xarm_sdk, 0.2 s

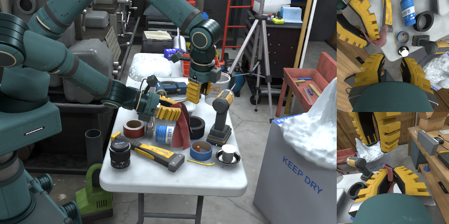R 491 411 257, 65 71 -28, 74 -68 -2, 0. L 519 475 305, -10 11 -99, -17 98 12, 36. Camera 1095 -239 772, -60 62 -51, 70 72 4
right.set_servo_cartesian([490.8, 411.4, 256.7, -175.6, -73.9, 43.2])
right.set_gripper_position(4)
left.set_servo_cartesian([519.1, 475.3, 305.2, 172.9, -4.8, -169.6])
left.set_gripper_position(353)

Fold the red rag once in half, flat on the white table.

right.set_servo_cartesian([490.6, 412.5, 256.6, -179.8, -72.0, 48.2])
right.set_gripper_position(3)
left.set_servo_cartesian([526.2, 483.5, 306.2, 174.8, -4.0, -178.3])
left.set_gripper_position(338)
